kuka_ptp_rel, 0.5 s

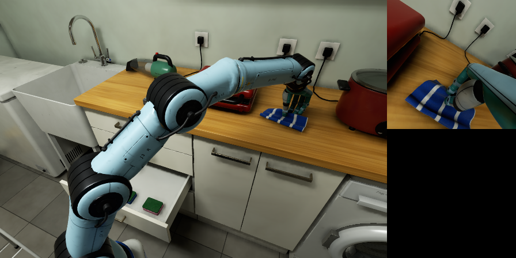R joints 80 25 21 53 14 46 -24, 455 -831 520, 0 0 -100, 47 -88 0, 0, tips 18 44 149, 26 60 149, 5 58 148, -15 58 145, -33 60 130. Camera -63 -197 1000, 73 -29 -62, -38 -92 -2

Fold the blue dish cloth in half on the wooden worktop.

PTP_REL {A1 0.13, A2 -0.91, A3 -0.08, A4 0.49, A5 -0.01, A6 0.52, A7 -0.01}
